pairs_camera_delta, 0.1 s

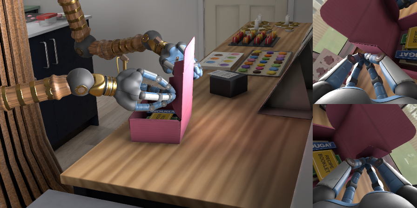R 38 -30 1406, 92 12 37, 31 31 -90, 0, tips 0 -6 179, 9 2 180, -1 10 181, -10 1 179. L 138 -111 1607, 55 51 -66, -83 23 -51, 1, tips 0 9 179, 7 -2 180, 0 -12 182, -7 -2 180. Base. Camera 1411, -5 -94 -34

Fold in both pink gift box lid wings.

R: position x=-5 y=+1 z=+2 rotation rx=+0.1 ry=-0.1 rz=-0.7 thumb thumb_x=+0 thumb_y=+30 thumb_z=-23 index index_x=-47 index_y=-2 index_z=-41 middle middle_x=+1 middle_y=-47 middle_z=-41 ring ring_x=+44 ring_y=-1 ring_z=-38 | L: position x=-6 y=+2 z=+2 rotation rx=-0.3 ry=+0.1 rz=-0.3 grip=-1 thumb thumb_x=+0 thumb_y=-31 thumb_z=-23 index index_x=-45 index_y=+2 index_z=-40 middle middle_x=+0 middle_y=+50 middle_z=-43 ring ring_x=+45 ring_y=+2 ring_z=-40 | base forward=+0 left=+0 turn_left=+0.0
